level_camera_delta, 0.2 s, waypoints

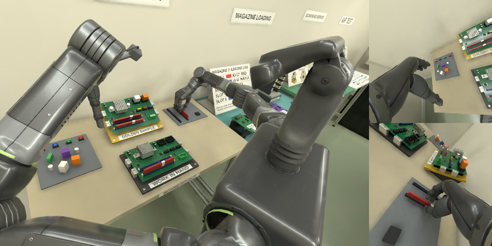R 81 598 945, -4 100 -3, -80 -5 -60, 16, tips 15 31 125, 24 62 125, 6 62 125, -10 40 66, -21 39 60. L -206 315 415, 0 100 0, 81 0 -59, 96, tips 15 12 123, 21 -106 124, 4 -106 125, -13 -107 122, -28 -104 102. Camera 638, 10 59 80, 99 -16 0

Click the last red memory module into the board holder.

R500504500500500500499i499499500m500500500r500500500l500500499 L499500500500500500500
